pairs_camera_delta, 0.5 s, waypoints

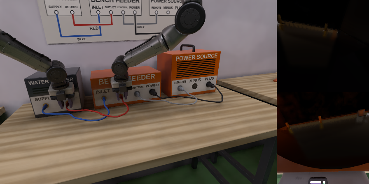R -86 21 783, -4 81 58, 96 -12 24, 28. L -341 56 720, -4 81 59, 97 -12 23, 28. Base. Camera 351, -4 -94 -34

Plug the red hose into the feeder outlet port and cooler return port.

R: position x=+3 y=-15 z=-21 | L: position x=+4 y=-16 z=-20 | base forward=+0 left=+0 turn_left=+0.0
